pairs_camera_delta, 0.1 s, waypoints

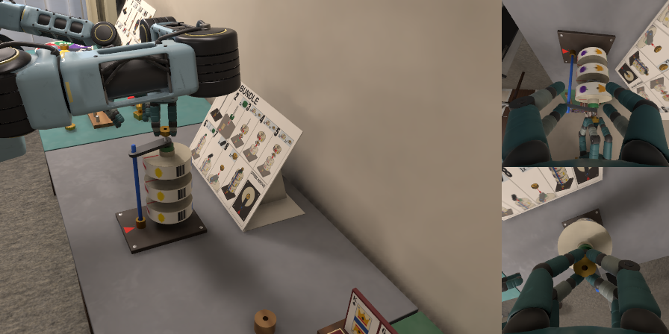R -198 -86 1046, -5 84 54, 15 54 -83, 2, tips 19 -9 129, 19 9 129, -19 8 129, -19 -9 129. L -300 -126 1155, 33 94 -9, 84 -25 48, 56, tips 18 36 131, 19 -36 131, -19 -35 131, -19 35 131. Base. Camera 768, 5 -84 -53

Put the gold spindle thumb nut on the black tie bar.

R: position x=+0 y=+1 z=+0 grip=-2 thumb thumb_x=-1 thumb_y=+7 thumb_z=-3 index index_x=+0 index_y=-13 index_z=-6 middle middle_x=+0 middle_y=-11 middle_z=-5 ring ring_x=+0 ring_y=+13 ring_z=-6 | L: position x=+0 y=+0 z=+0 rotation rx=+0.3 ry=-0.1 rz=+0.1 grip=+1 thumb thumb_x=+0 thumb_y=+0 thumb_z=+0 index index_x=+0 index_y=-1 index_z=+1 middle middle_x=+0 middle_y=+0 middle_z=+0 ring ring_x=+0 ring_y=+0 ring_z=+0 | base forward=+0 left=-1 turn_left=+0.0
